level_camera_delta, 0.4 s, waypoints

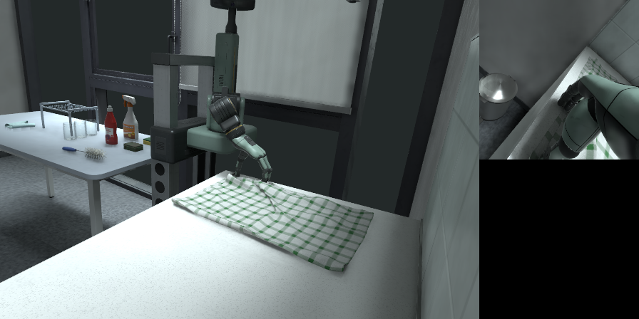R 64 367 975, -1 100 -2, 93 0 -38, 78, tips 15 -2 124, 21 92 126, 4 91 125, -13 92 122. Camera 1292, 2 30 95, 100 -7 0

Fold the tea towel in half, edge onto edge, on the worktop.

R498504504500505500518t504486498i500509500m500519499r500509500
